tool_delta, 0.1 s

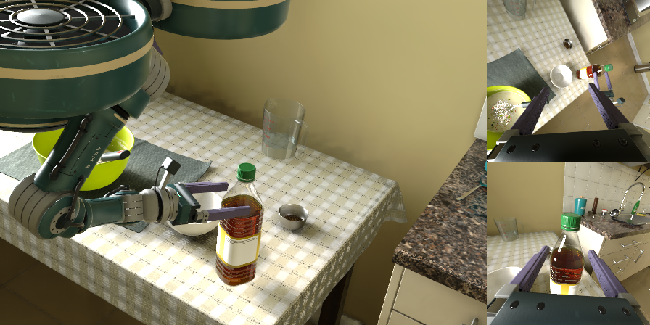R 49 715 1040, 85 17 49, 50 0 -87, 80. L -154 522 1278, 55 82 -19, 45 -48 -76, 80. Camera 924, 5 52 85, 100 -10 0

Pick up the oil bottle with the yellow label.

R490501535501499500500 L500500501501500512500
